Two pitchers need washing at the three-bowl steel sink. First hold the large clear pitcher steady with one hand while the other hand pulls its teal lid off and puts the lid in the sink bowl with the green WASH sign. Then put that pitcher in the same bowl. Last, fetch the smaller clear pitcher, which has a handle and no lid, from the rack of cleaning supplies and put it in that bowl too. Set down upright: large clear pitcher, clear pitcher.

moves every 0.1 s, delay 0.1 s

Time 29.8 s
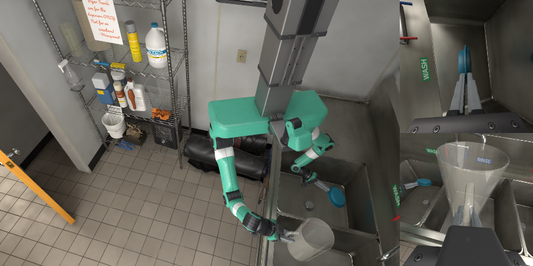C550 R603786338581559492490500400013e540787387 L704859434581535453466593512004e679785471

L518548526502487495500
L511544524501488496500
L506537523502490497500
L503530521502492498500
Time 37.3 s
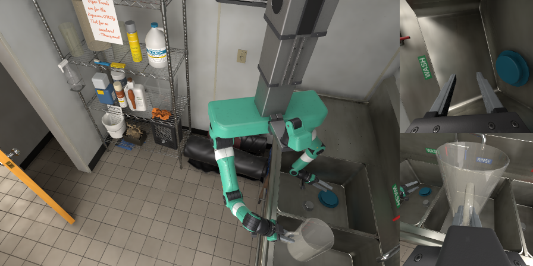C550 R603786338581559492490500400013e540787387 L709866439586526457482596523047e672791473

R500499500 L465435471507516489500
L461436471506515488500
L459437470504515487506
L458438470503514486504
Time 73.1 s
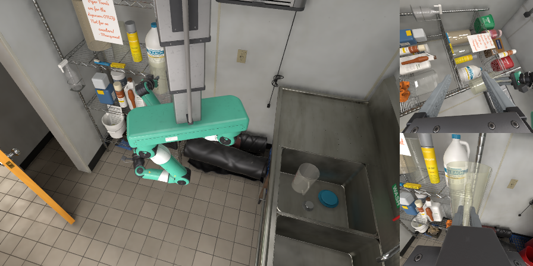C550 R435721544509540591599500490014e463743474 L401775489477465591519407468071e475800426

B475435446
B474432443
R500499500 B473430442
B472429441
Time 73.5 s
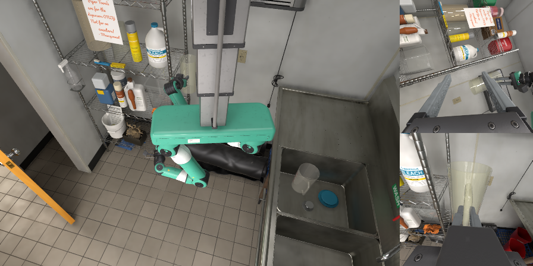C550 R484721544524540588596500473014e495743471 L442775496493464593513407466071e501800422

B472430442
B474432444
B475435447
B477439450
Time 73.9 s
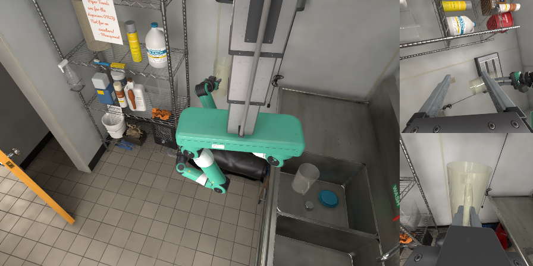C550 R531721537538540583591500458014e530743463 L481775496507465593507407464071e527800414

B479445455
B482452460
B485459466
B488466472
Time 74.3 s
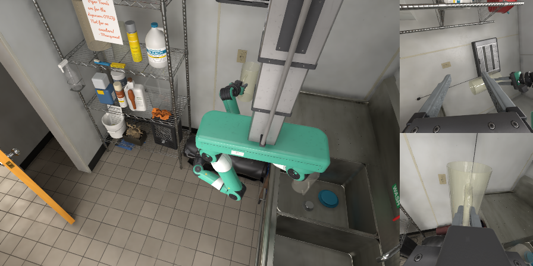C550 R565721526548540578585500448014e557743453 L510775492519465592503407463071e548800404

B491475479
B495484487
hold
hold
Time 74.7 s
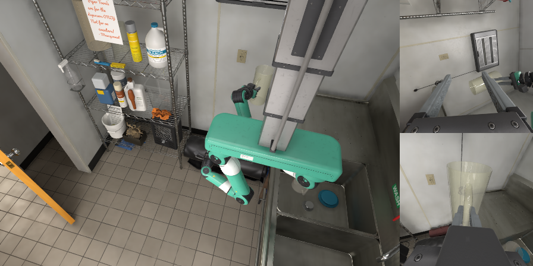C550 R579721520552540575582500443014e569743446 L523775489524465591501407463071e557800398

hold
hold
hold
R517514493501505500500
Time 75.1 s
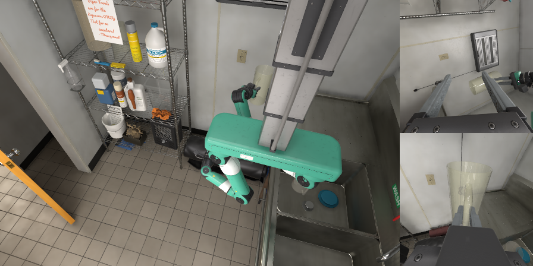C550 R579721521552540575582500443014e569743446 L523775489524465591501407463071e557800398

R534529485501511499500
R549543478502515499500
R555548475502517499500
R556549474502518498500
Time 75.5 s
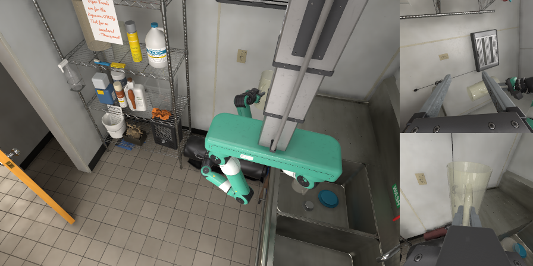C550 R588729517559539570576501435014e571751446 L523775489524465590501407463071e557800398

R557548473502518498500
R557548471503517498500
R557547470503517498500
R557547469502517498500
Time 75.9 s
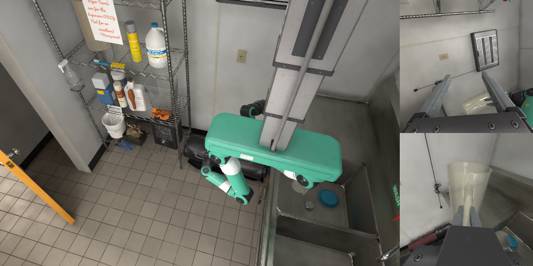C550 R606744509571536560564502423014e579768445 L523775489524465590501407463071e557800398

R556547468502517498500
R556546467502516498500
R556546466502516499500
R555545465501516499500
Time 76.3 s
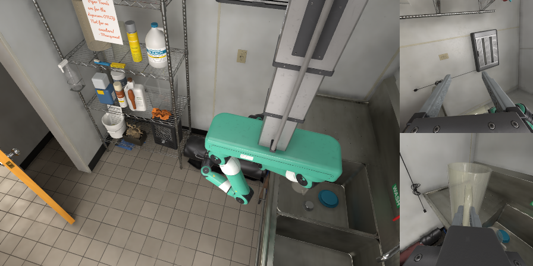C550 R623758499581534548550502414014e588783440 L523775489524465590501407463071e557800398

R554545463501516499500
R553545462501516499500
R552544460501515500500
R551544459500515500500
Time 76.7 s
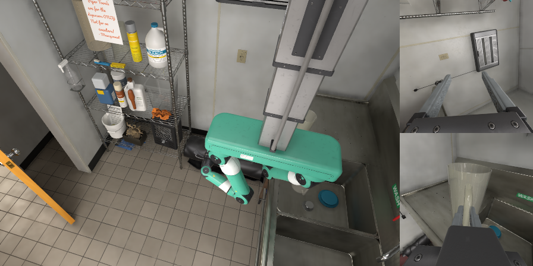C550 R640773488588533534535503407014e599795432 L523775489524465590501407463071e557800398

R550544457500515500500
R548544456500515500500
R547544454500516501500
R545543453499516501500
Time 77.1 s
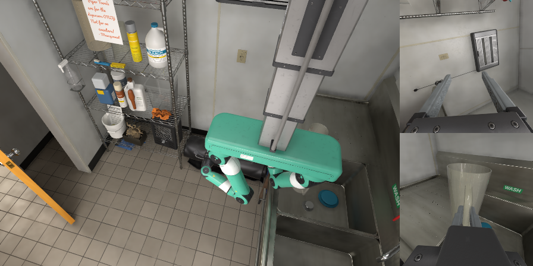C550 R655786476592533520520504402014e609803421 L523775489524465590501407463071e557800398

R544543451499516502500
R542543450499516501500
R541544449499516502500
R539544448499517501500
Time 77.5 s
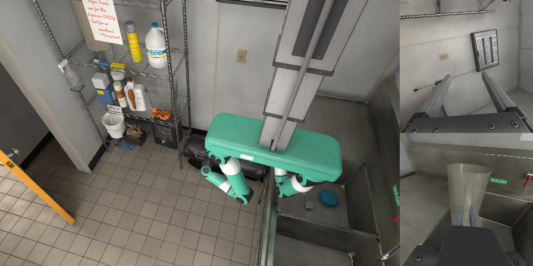C550 R669800461594535504503503400014e616808409 L523775489524465590501407463071e557800398

R537544447499517501500
R535545445499517501500
R533545444499518501500
R531546444498518502500
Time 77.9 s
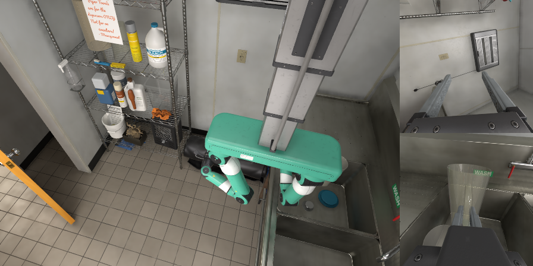C550 R681813445592536487485502401014e620810398 L523775489524465590501407463071e557800398

R528546443498518501500
R526547444498518501500
R524548443498518501500
R522550444499519501500
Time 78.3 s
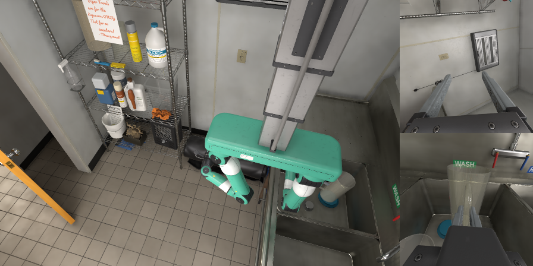C550 R690828427588537469466500406014e620810391 L523775489524465590501407463071e557800398

R520552445499518501500
R518554447499518501500
R516556449499517501500
R513561456501516501500
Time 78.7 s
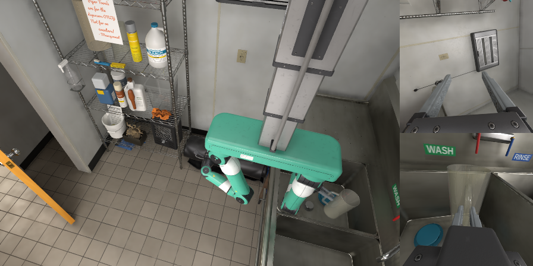C550 R697844410580537452449499414014e619810389 L523775489524465590501407463071e557800398

R511564464502513502500
R507564476503510502500
R503562486503506502500
R501554495503503501500
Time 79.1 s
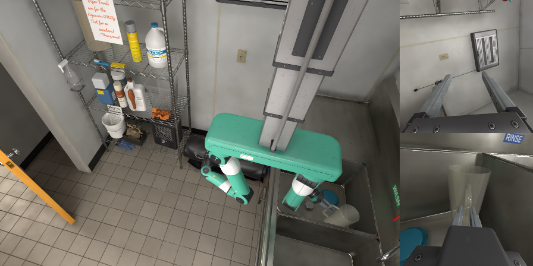C550 R700863399572538442437499422014e622810394 L523775489524465590501407463071e557800398

R500546499
R500535500
R500526500
R499516500
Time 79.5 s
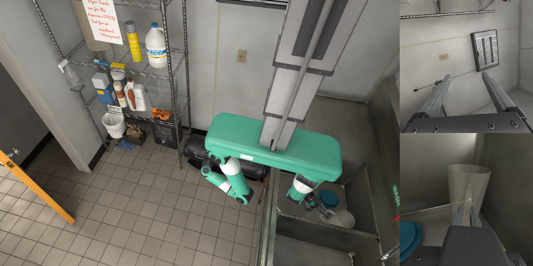C550 R701876398571539441436501423014e630809403 L523775489524465590501407463071e557800398

R499509501501500502500
hold
R500502500
hold
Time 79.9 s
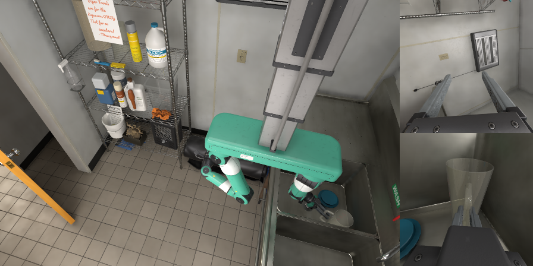C550 R700880399570540441436500423014e633807407 L523775489524465590501407463071e557800398

hold
R500502499500500500530
hold
hold
hold
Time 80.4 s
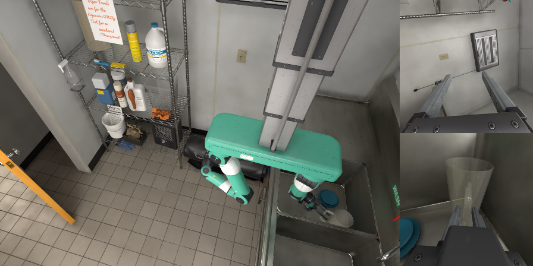C550 R700880398570540441436500423032e633807408 L523775489524465590501407463071e557800398

hold
hold
R499495501
R498485503
R495474504
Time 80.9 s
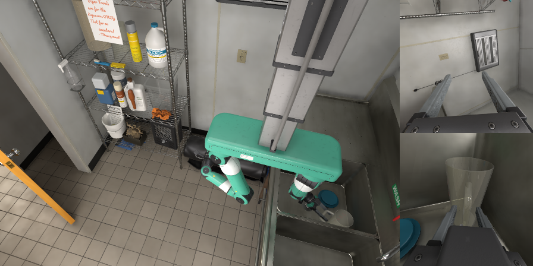C550 R700880398570540441436500423044e633807407 L523775489524465590501407463071e557800398

R493465505
R492461506
R491459506
R492455506499500500504
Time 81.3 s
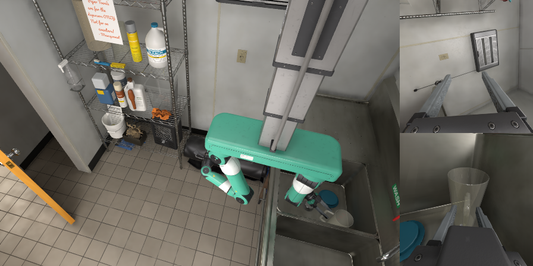C550 R699871400570541442436500423044e626810399 L523775489524465590501407463071e557800398

R494451505
R497444503499501499510
R500439502499501499500
R501434501499501499506
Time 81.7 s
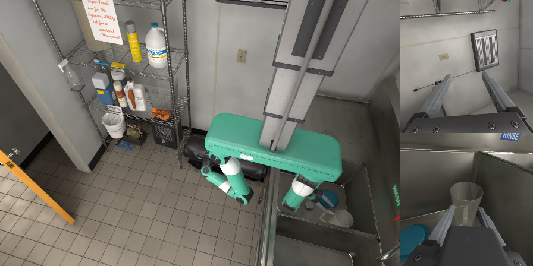C550 R697857402570541442436500423054e621810392 L523775489524465590501407463071e557800398

R502431500
R502430498499501499506
R502430497
R501430497499500500506
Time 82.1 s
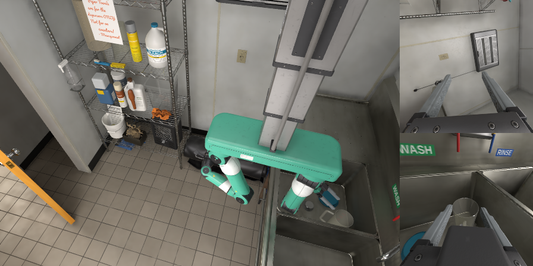C550 R697837402570541441436500423066e620810390 L523775489524465590501407463071e557800398

R501430496
R500441496
R500461497
hold
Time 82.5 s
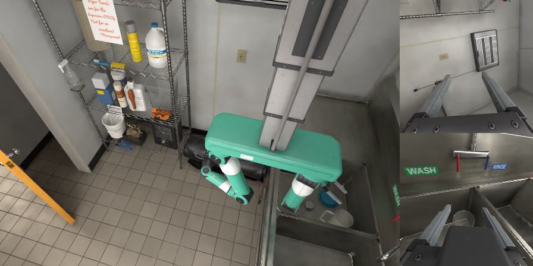C550 R697816401570541442436500423072e621810392 L523775489524465590501407463071e557800398

hold
R500498500500501499500
R500499500
hold
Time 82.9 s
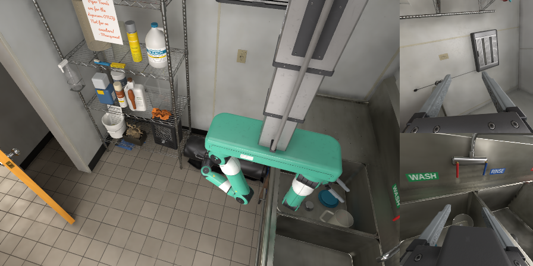C550 R697811401570541441436499423072e622810394 L523775489524465590501407463071e557800398

hold
hold
hold
hold
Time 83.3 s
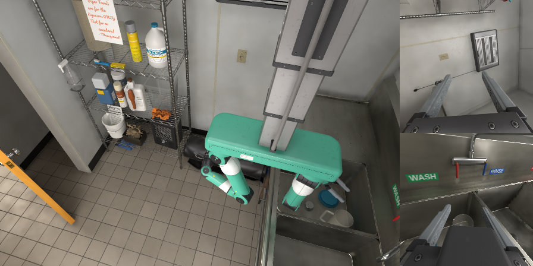C550 R697811401570540441436500424072e622810394 L523775489524465590501407463071e557800398

hold
hold
hold
hold
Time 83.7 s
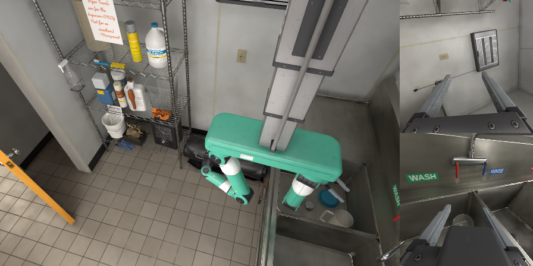C550 R697811401570540441436500424072e622810394 L523775489524465590501407463071e557800398

done
